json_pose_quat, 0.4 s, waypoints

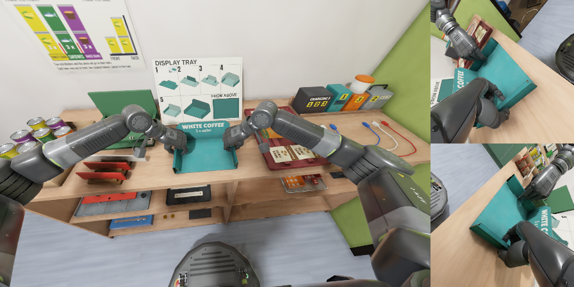R 496 -122 20, 24 -18 -96, 7 98 -16, 0, tips 14 43 122, 16 63 124, 6 45 63, -10 43 56, -22 41 51. L 494 115 22, 21 12 -97, -1 99 12, 9, tips 16 -33 123, 17 -68 126, 7 -45 63, -10 -43 56, -22 -42 51. Base. Head -5 44. Camera 108 -6 496, 67 -6 -74, -9 -100 1
{"right": {"position": [0.496, -0.122, 0.020], "rotation": [0.123, 0.023, 0.988, -0.086], "gripper": 0.000, "thumb": [0.014, 0.043, 0.122], "index": [0.016, 0.063, 0.124], "middle": [0.006, 0.045, 0.063], "ring": [-0.010, 0.043, 0.056], "little": [-0.022, 0.041, 0.051]}, "left": {"position": [0.494, 0.115, 0.022], "rotation": [0.104, 0.000, 0.993, 0.061], "gripper": 0.009, "thumb": [0.016, -0.033, 0.123], "index": [0.017, -0.068, 0.126], "middle": [0.007, -0.045, 0.063], "ring": [-0.010, -0.043, 0.056], "little": [-0.022, -0.042, 0.051]}, "base": [0.000, 0.000, 0.000], "head": [-0.086, 0.767]}

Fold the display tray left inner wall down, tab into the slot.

{"right": {"position": [0.495, -0.124, 0.014], "rotation": [0.121, 0.022, 0.989, -0.088], "thumb": [0.016, 0.056, 0.116], "index": [0.018, 0.052, 0.121], "ring": [-0.011, 0.043, 0.057], "little": [-0.021, 0.041, 0.052]}, "left": {"position": [0.493, 0.111, 0.023], "rotation": [0.100, -0.015, 0.978, 0.180], "gripper": 0.000, "thumb": [0.015, -0.032, 0.123], "index": [0.015, -0.064, 0.124], "middle": [0.006, -0.043, 0.074], "ring": [-0.010, -0.041, 0.065], "little": [-0.021, -0.040, 0.059]}}
